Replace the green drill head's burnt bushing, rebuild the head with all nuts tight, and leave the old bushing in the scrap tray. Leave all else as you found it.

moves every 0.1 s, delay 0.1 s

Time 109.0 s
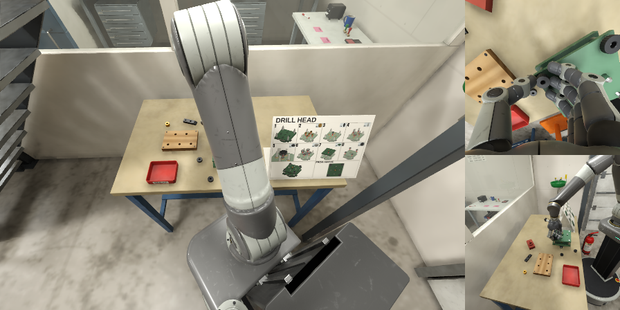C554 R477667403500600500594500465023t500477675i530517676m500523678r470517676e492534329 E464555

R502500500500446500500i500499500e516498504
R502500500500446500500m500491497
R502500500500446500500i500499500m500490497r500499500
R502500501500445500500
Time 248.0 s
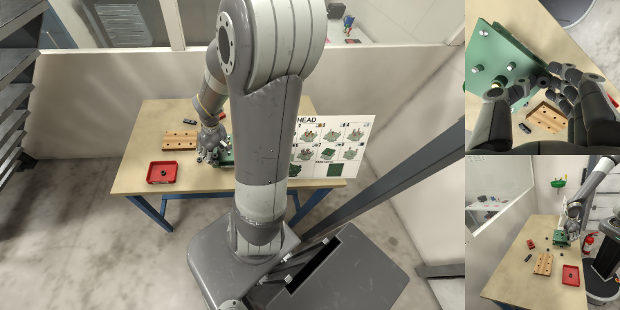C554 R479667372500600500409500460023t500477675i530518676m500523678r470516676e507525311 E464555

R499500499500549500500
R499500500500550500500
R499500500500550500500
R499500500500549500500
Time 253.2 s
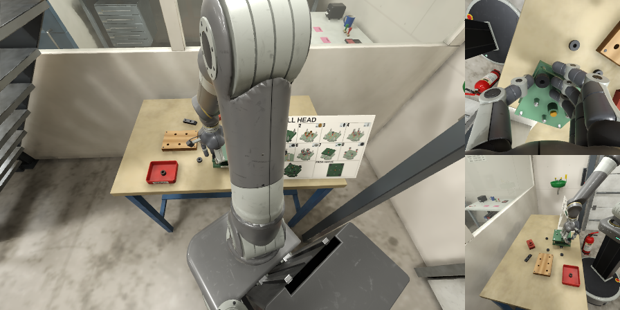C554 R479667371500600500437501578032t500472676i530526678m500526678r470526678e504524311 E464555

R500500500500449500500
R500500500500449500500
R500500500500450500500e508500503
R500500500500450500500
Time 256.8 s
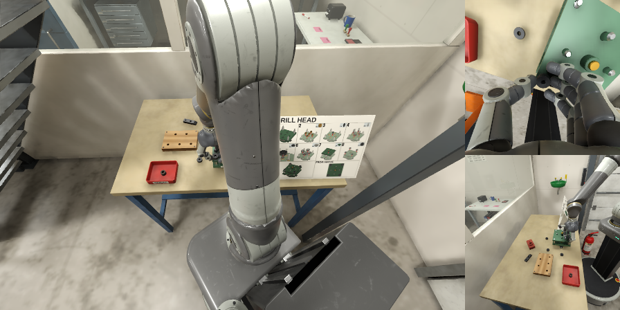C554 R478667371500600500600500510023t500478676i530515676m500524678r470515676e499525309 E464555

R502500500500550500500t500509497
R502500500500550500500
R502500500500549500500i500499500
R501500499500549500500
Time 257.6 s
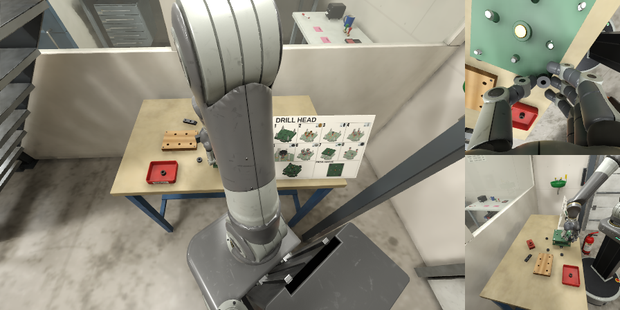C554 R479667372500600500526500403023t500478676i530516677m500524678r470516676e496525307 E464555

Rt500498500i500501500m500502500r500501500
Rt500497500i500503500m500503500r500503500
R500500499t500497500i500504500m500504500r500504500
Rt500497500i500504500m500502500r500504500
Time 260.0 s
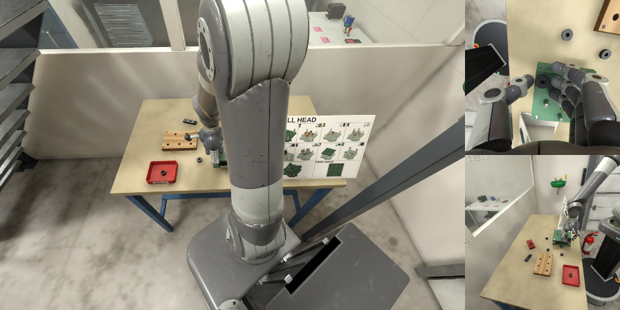C554 R479667371500600500458500591032t500472676i530524678m500527678r470524677e503524310 E464555

R500500500500450500500m500499500
R500500500500449500500
R500500500500449500500
R500500501500450500500
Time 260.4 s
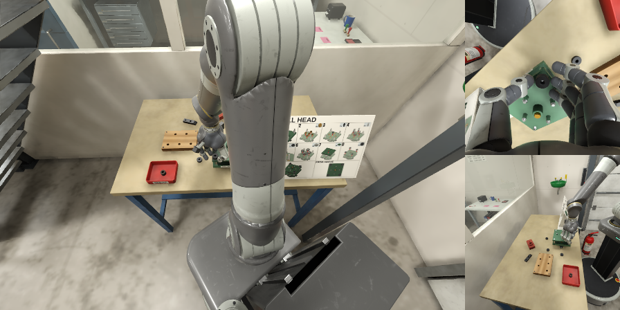C554 R479667372500600500410500544031t500472676i530525678m500526678r470525678e505524311 E464555

R500500500500450500500
R500500500500449500500e507500504
R500500500500449500500i500501500r500501500
R501500500500449500500
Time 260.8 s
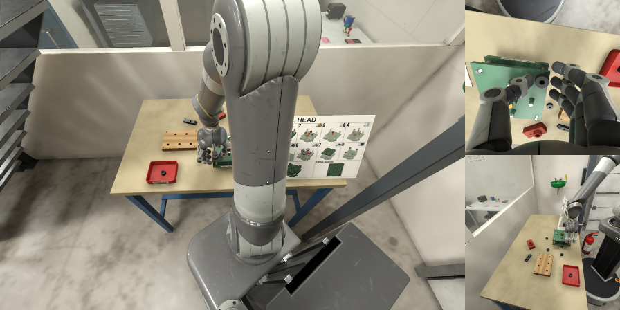C554 R479667372500600500405500468031t500472676i530525678m500526678r470525678e508525312 E464555

R500500500500450500500t500501500i500500501m500499500r500499500
R500500500500450500500t500505500i500496500m500495500r500495500
R500500500500449500500
R500500500500463500500t500505500i500494500m500495500r500495500
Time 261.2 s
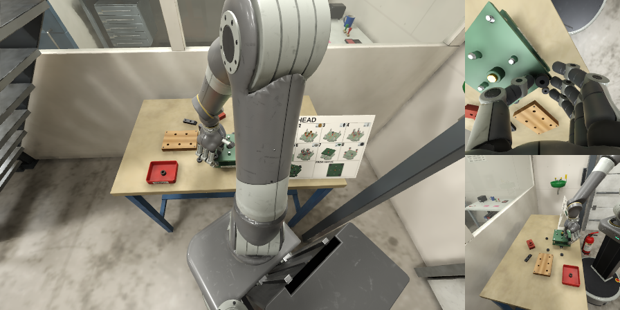C554 R479667372500600500455500411027t500474676i530524678m500524678r470524678e510525313 E464555

R500500500500485500500t500502499i500499499m500498499r500499499
R500500500500511500500t500506497i500498499m500496498r500498499
R500500500500535500500t500510496i500497498m500494497r500497498
R500500500500548500500
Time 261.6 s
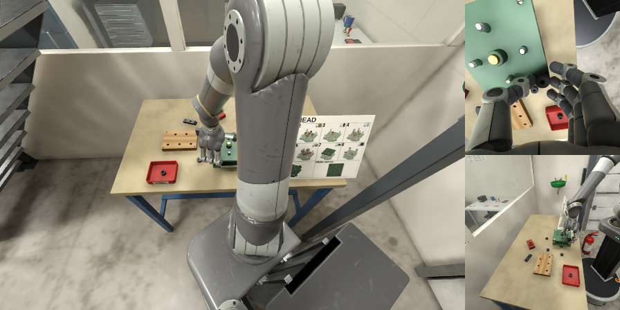C554 R479667372500600500454500411024t500476675i530520677m500523678r470520677e509525313 E464555

R500500499500550500500t500510497i500496499m500492498r500496499
R500499499500550500500
R499499499500550500500
R499500499500549500500m500491498
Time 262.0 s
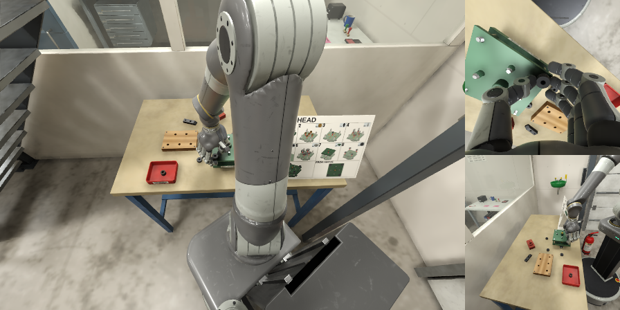C554 R479667371500600500408500460023t500477675i530517676m500523678r470516676e507525312 E464555

R499500500500549500500t500510497r500499500
R499499500500550500500i500499500
R499500500500549500500
R499500500500549500500m500490497
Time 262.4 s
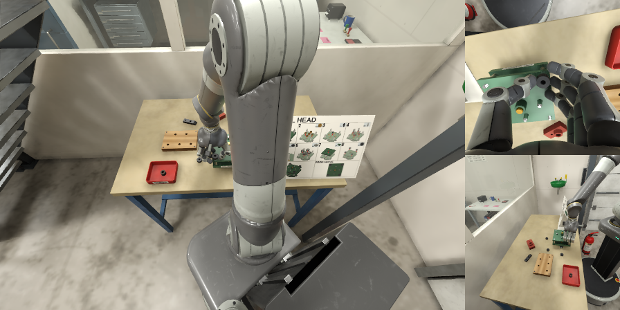C554 R479667371500600500410500543023t500477675i530516676m500524679r470515676e505525311 E464555

R499500500500549500500
R500500502500549500500
R502500504501550499500t500511496m500489497
R506500505501551499500
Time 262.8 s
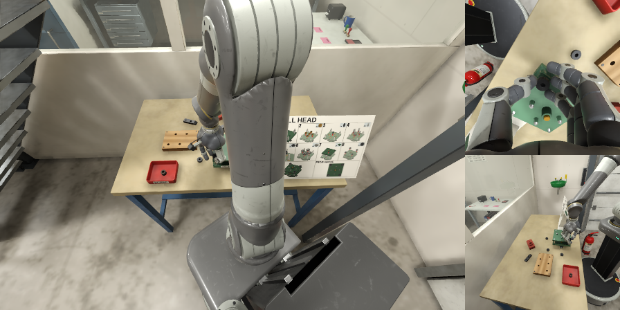C554 R477667371499600499454500589023t500479675i530516676m500525679r470515676e504524311 E464555

R511500506500542499500t500508497r500499500
R505500500500488500500i500499500m500491497 B500500500
Rr500495499
hold
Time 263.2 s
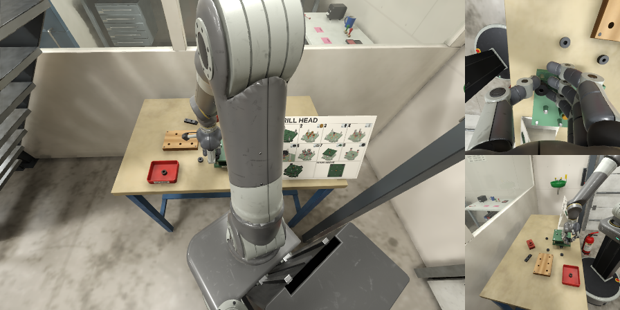C554 R475667370498600500472500596010t500484673i530515676m500516677r470518677e503524310 E464555

hold
hold
R505497501t500503499m500498500r500497499
R504494501t500501500m500499500r500499500
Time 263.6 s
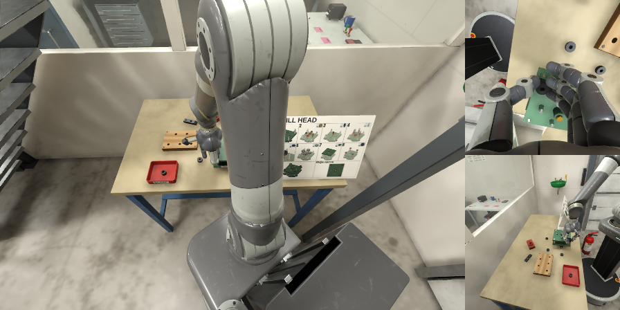C554 R476667370499600500470500595010t500483674i530515676m500517677r470518677e503524310 E464555

R504491502t500499500i500501500m500501500r500501500
R503488502t500498500i500503500m500502499r500502500
R502490501t500497500i500505500m500502499r500504500
R500493500t500494500i500507501m500506500r500506500
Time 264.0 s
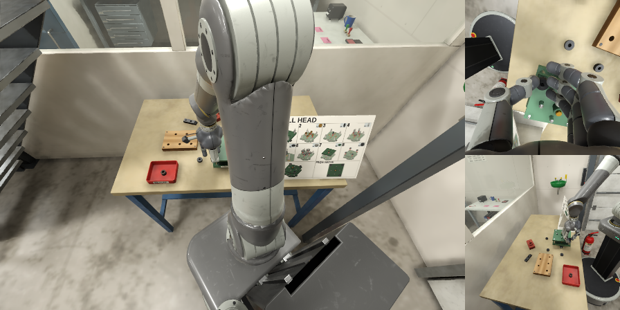C554 R476663371499600500470500595013t500482674i530516676m500518677r470519678e504523307 E464555

R500496500t500493501i500507501m500506501
Rt500493502i500506502m500505501
Rr500502500
Rt500496501i500503501
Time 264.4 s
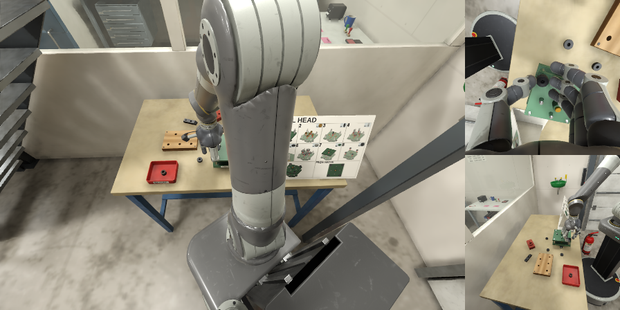C554 R476662371499600500469500595026t500475675i530524677m500524678r470525678e504523306 E464555

Rm500501500
R503501501m500501500
R506503502500499499500
R506507503
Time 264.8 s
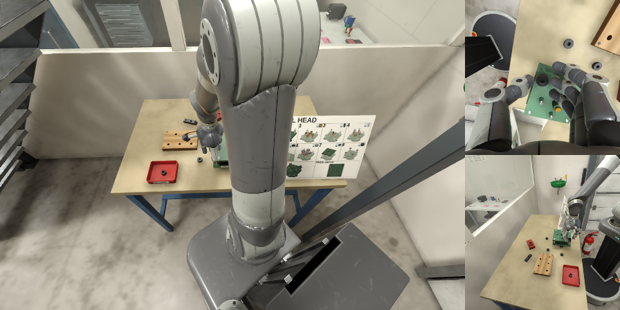C554 R478663371500600500469500595030t500472676i530526678m500526678r470525678e504523307 E464555

R505510502
R503511501
R501509500t500504500i500496500m500496500r500497500
R500505500500501500500t500505500i500495500r500496500
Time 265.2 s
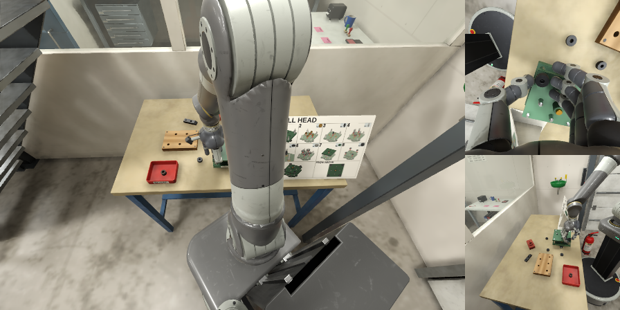C554 R479667372500600500469500595030t500472676i530525678m500525678r470525678e503524310 E464555

Rm500496500
Rt500499500i500495500m500496500r500496500
R500501500500503500500t500501499i500501500m500500501r500501500
R500501500500521500500t500505498i500499499m500498499r500499499
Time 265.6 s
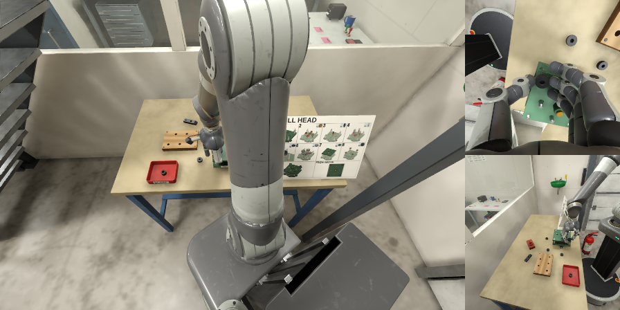C554 R479667372500600500471500596025t500474676i530520678m500522678r470521678e503525310 E464555

R500501500500541499500t500511497i500497499m500497499r500498499
R500501500500549499500t500513496i500495498m500495498r500496499
R500500500500550500500i500496499
R500500501500551500500i500497499m500493498r500497499
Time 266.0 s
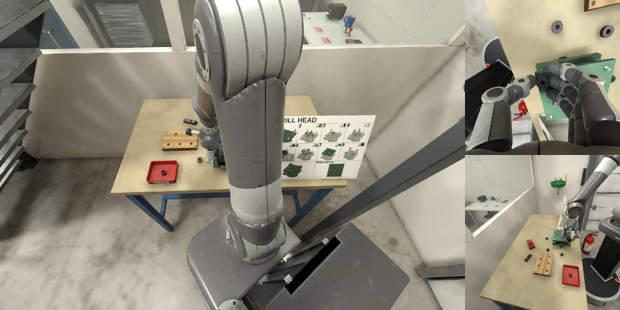C554 R479667371500600500547500588023t500478675i530517676m500524678r470518677e501524310 E464555

R500500501500551500500m500492498
R501500501500551500500
R501500501500551500500r500499500
R501500500500551500500
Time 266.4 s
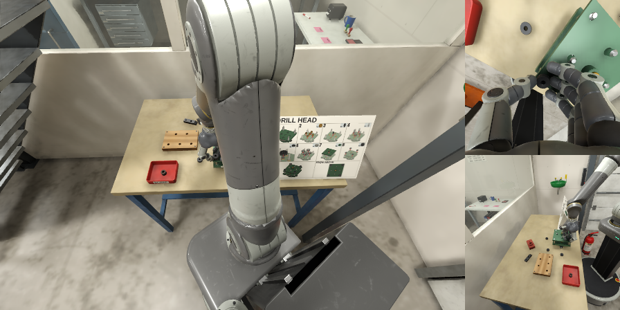C554 R479667372500600500596500530023t500478675i530516676m500523678r470517676e499525309 E464555

R501500500500550500500
R501500500500550500500
R501500500500551500500
R501500499500551500500
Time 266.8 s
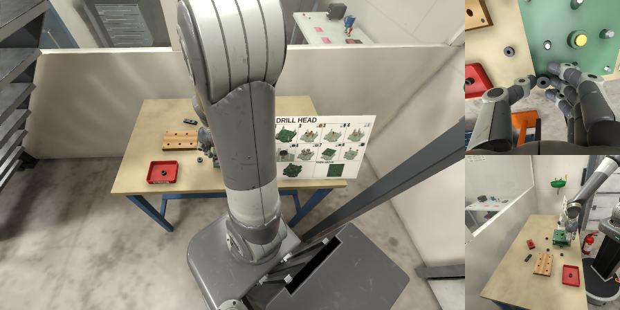C554 R479667372500600500593500463023t500478675i530516676m500524678r470517676e497525308 E464555

R501500499500551500500
R500500499500550500500
R501501499500550500500
R500501499500544500500t500507498m500495499
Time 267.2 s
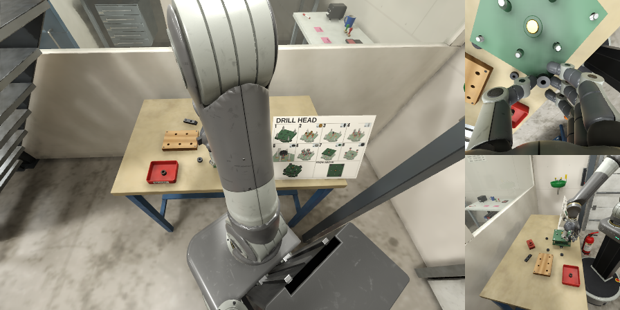C554 R479667372500600500541500409023t500478675i530516676m500524678r470517676e495525308 E464555

R500500499500525500500t500501500m500499500
R500500498500508500500t500499500i500501500m500501500r500501500
Rt500497500i500503500m500502500r500503500
Rt500497500i500504500m500503500r500504500
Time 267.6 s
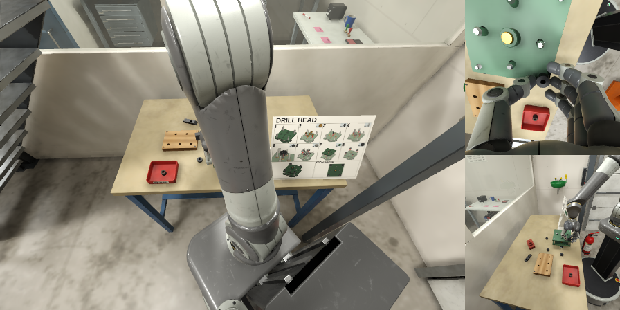C554 R479667372500600500519500402027t500475675i530517676m500525678r470518676e494525307 E464555

R500501500
Rt500498500m500500499
Rm500499500
Rt500498500m500499500
R500500500500493500500t500498500
R500500500500473500500
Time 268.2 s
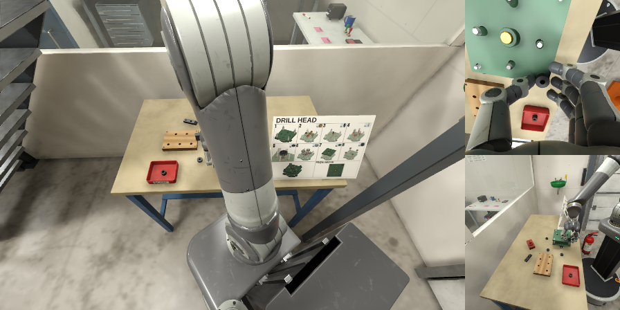C554 R479667372500600500520500402029t500474675i530520676m500526678r470520676e494525307 E464555

R500500500499456500500
R500500500499450500500
R500501501500450500500
R500500500500451500500t500501500
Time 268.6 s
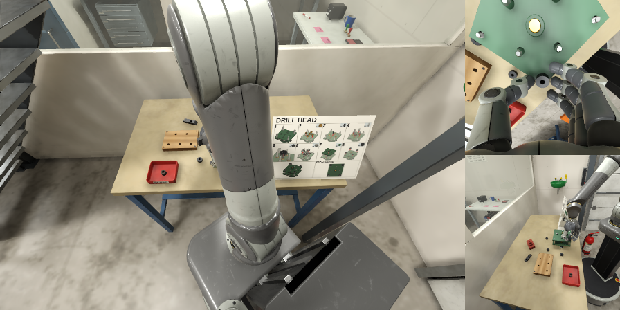C554 R479667371500600499576499435031t500473675i530520676m500527678r470521676e496525308 E464555

R500500502500451500500
R502499506501450501500m500496499
R502499511502449501500m500495499
R501499516503448501500
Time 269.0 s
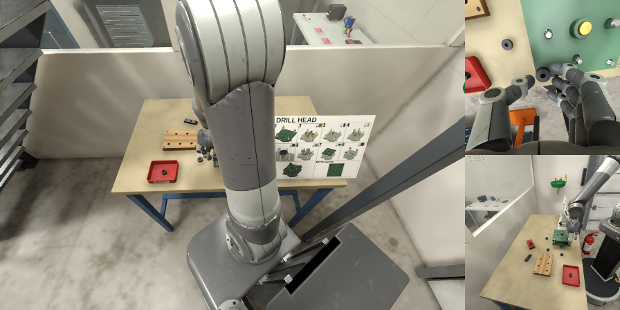C554 R479668368501600497600499502030t500474675i530520676m500527678r470521676e498524310 E464555

R498499521503447502500m500498499
R494500523503445502500
R489500525504444503500i500495501m500505500
R497503504500448500500t500499500i500500501m500503500r500502500
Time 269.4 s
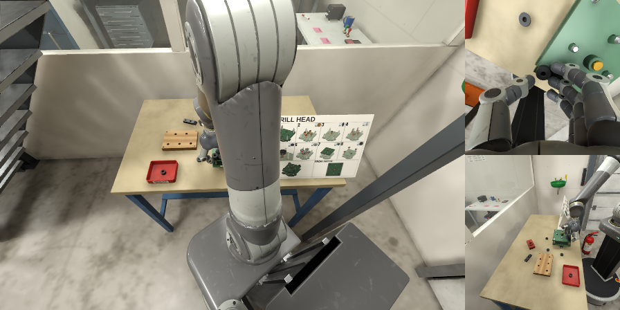C555 R479668371501600499570500571026t500474675i530521676m500523677r470521676e500525309 E464555

R501499497500449501500m500504501
R501500499500449501500i500502500
R499501502500450500500m500501501
R500500500500451500500i500502500r500501501
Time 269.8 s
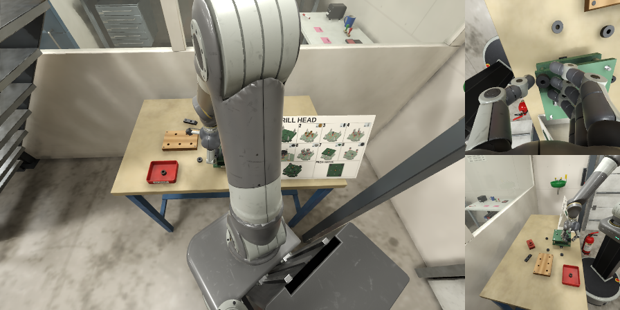C554 R479668372500600500491500600029t500473675i530522677m500525677r470522676e502525310 E464555

R500500499500451500500r500501501
R500500500500450500500e508500504
R500501500499450500500
R501501500499451500500
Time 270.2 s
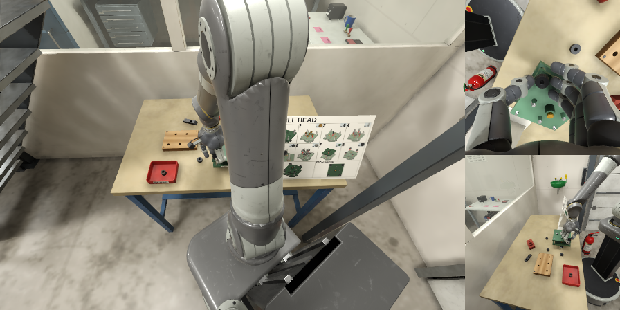C554 R479668372500600500424500565029t500473675i530523677m500525678r470523677e505525311 E464555

R500501500500451500500
R499500500500451500500i500501500r500501500
R500500500500451500500t500499501
R500500500499451500500
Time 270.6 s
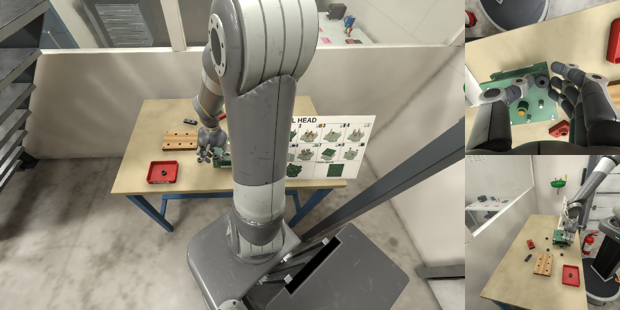C554 R479668372500600500400500495030t500473675i530524677m500526678r470524677e506525312 E464555

R500500500499451500500i500501501
R500501501500451500500
R500501500500451500500t500501500m500498500r500500501
R500501500500451501500t500499500i500496500m500495500r500497501
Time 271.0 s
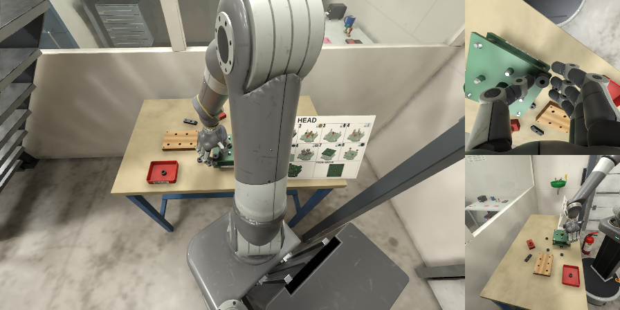C554 R479668372501600500424500435030t500472676i530525678m500526678r470524677e508525313 E464555

R500501500500450501500i500496500
R500501500500461500500t500499500i500496500m500495500r500495500
R500501500500482500500i500501500m500499499r500499500
R500501500499508500500t500509498i500497499m500495498r500496499
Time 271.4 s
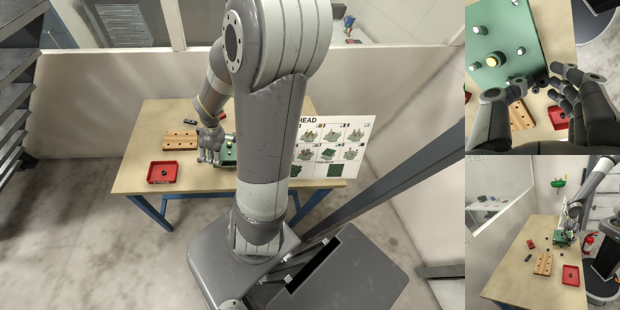C554 R479668372500600500477500403027t500472675i530521678m500523679r470521678e510525313 E464555

R500500500499534500500t500522491i500490496m500488495r500490496
R500500500500548500500t500534484i500483494m500480493r500483493
R500500500500551500500t500534482i500483493m500478491r500484493
R499500499500550500500t500533483m500474490r500488495
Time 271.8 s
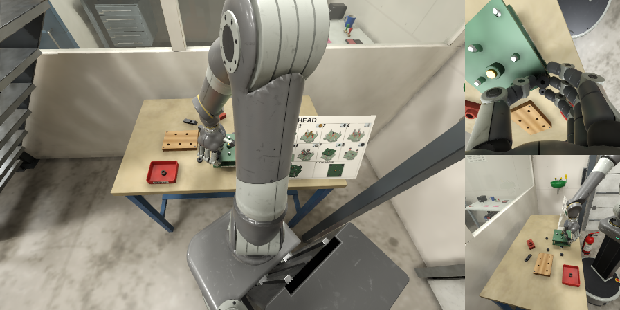C554 R479668372500600499426500433021t500480673i530507672m500524678r470507672e508525313 E464555

R497499498500550500500t500530486i500494499m500472490r500494499
R496499498501550499500t500525488i500500501m500473490r500499501
R496499499501550499500t500523490i500502502m500474491r500503502
R496499500500550499500t500519492i500504502m500479494r500505502
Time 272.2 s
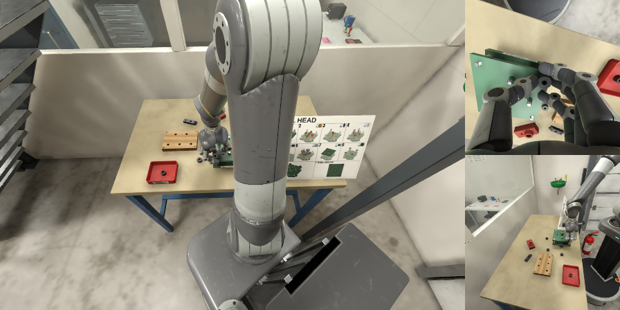C554 R480668372500600500400500503021t500480674i530503671m500525678r470502672e506525312 E464555

R496499500500550500500t500515494i500506503m500482495r500506503
R497500501501550500500t500513495i500506503r500506503
R497500501501550499500t500513495i500505502
R498500503500550499500t500509497i500505502m500485496r500505502
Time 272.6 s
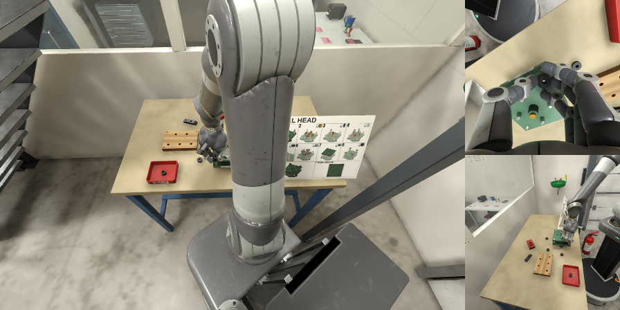C554 R479668371500600500429500571023t500479674i530509675m500525680r470509675e504525311 E464555

R501500505500551500500i500504501m500487496r500504501
R506500506500551499500
R511500506500553499500t500510497i500500501m500488496r500498500
R515500504500554498500
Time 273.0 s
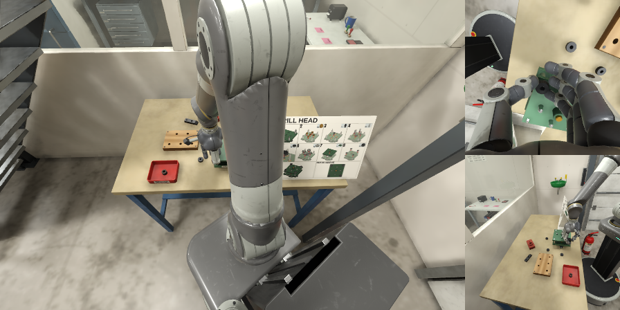C554 R477668371499600499486501599014t500483673i530513676m500520679r470517676e503525311 E464555

R519500500500554498500t500505498m500493497r500494499
R518500496500554498500t500501500m500497499r500493499
R513502497499552498500t500504499i500501500m500495499r500495499
R509503496499551499500t500515495i500496499m500487496r500494499
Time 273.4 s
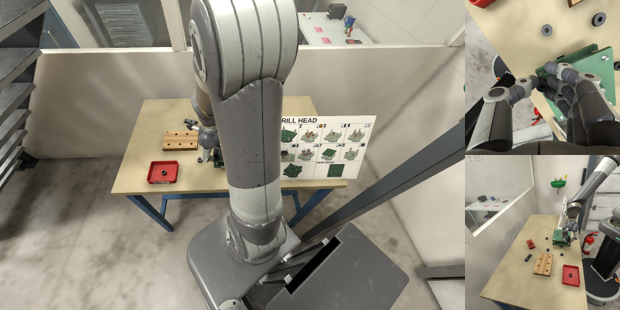C554 R478667373499600500560500580018t500479675i530512676m500521679r470513676e501525310 E464555

R506502495499551499500t500526488i500491496m500481493r500490496
R505502494499551499500t500528487i500490496m500479493r500490496
R505503494499550499500
R504502493499550499500t500522490i500499500m500479493r500497499
